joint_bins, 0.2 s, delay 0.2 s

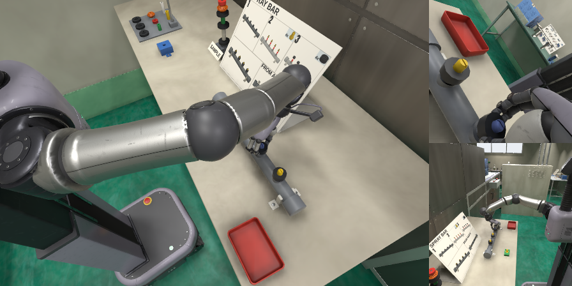R joints 102 33 52 61 126 104 15, 492 -241 88, 1 0 -100, -100 -6 -1, 27, tips 13 20 104, 20 59 105, 5 59 105, -8 34 48. Torso joints 773. Base. Camera 231 -478 629, 25 50 -83, 83 -55 -8

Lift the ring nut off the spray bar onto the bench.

142 135 120 170 88 110 80 39 128 128 128 128 128 128 128 128 128 128 129 127 128 128 128 128
